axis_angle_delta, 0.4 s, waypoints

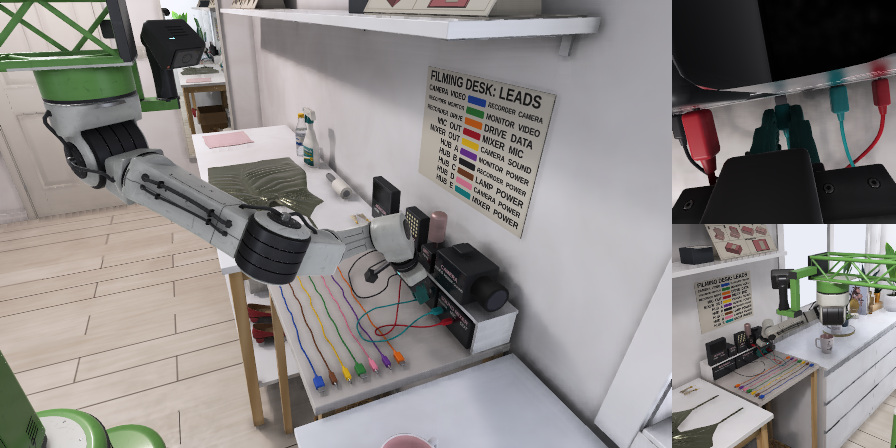R 945 -125 849, 42 0 -91, 0 -100 0, 15. Base. Camera 473 -799 1492, 30 82 -48, 94 -35 -1

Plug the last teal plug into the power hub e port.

position: 0.7 0.1 0.0; rotation: -0.43 -0.90 0.01 0.4; gripper: 0.0
base: 0.0 0.0 0.0
